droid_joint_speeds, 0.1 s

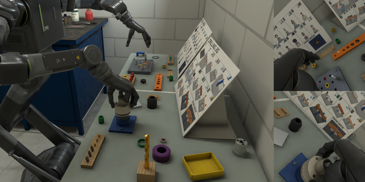R joints 56 67 -72 120 44 -56 48, 436 -250 894, 0 0 -100, 97 25 0, 52, tips 15 13 125, 24 79 126, 6 80 125, -10 43 56, -22 42 50. L joints 73 70 -78 127 50 -70 62, 429 271 972, 0 0 -100, -100 0 0, 96, tips 15 12 123, 21 -106 124, 4 -106 125, -13 -107 122, -28 -104 102. Torso joints 326. Base. Camera 589 -980 1334, -12 88 -46, 99 13 -1

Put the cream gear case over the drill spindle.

[-0.09, -0.14, 0.08, 0.11, -0.39, -0.52, 0.78, 0.61, 0.000, 0.000, 0.000, 0.000, 0.000, 0.000, 0.000, 0.000, 0.000, 0.000, 0.000, 0.000, 0.000, 0.000, 0.000, 0.00, 0.00, 0.00, 0.00, 0.00, 0.00, 0.00, 0.00, 0.000, 0.000, 0.000, 0.000, 0.000, 0.000, 0.000, 0.000, 0.000, 0.000, 0.000, 0.000, 0.000, 0.000, 0.000, 0.000, 0.000, 0.000, 0.00]
